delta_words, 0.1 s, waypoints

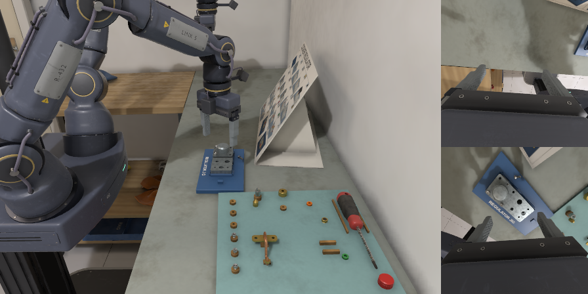R -17 390 791, 0 100 0, 73 0 -69, 88. L -48 249 1178, 0 100 0, -2 0 -100, 110. Base. Camera 1350, -2 47 88, 100 4 0

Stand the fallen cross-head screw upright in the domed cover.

R right 1 down 2 near 4 ccw 6 L right 1 tipaway 0
